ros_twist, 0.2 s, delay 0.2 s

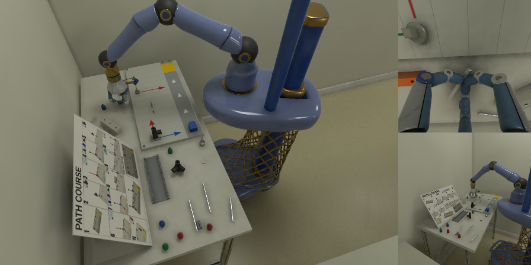R 626 34 20, -1 0 -100, 22 98 -1, 2, tips 0 -12 132, 5 5 132, -5 5 132. Base. Camera 192 917 868, 4 -64 -77, -100 -5 -1

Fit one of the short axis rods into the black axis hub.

twist: {linear: {x: -0.219, y: 0.127, z: 0.034}, angular: {x: -0.18, y: -0.03, z: 0.42}}
gripper: {position: 0.011}
thumb: {thumb_x: 0.000, thumb_y: 0.000, thumb_z: 0.000}
index: {index_x: 0.000, index_y: 0.000, index_z: 0.000}
middle: {middle_x: 0.000, middle_y: 0.000, middle_z: 0.000}
cmd_vel: {linear: {x: 0.000, y: 0.000}, angular: {z: 0.00}}
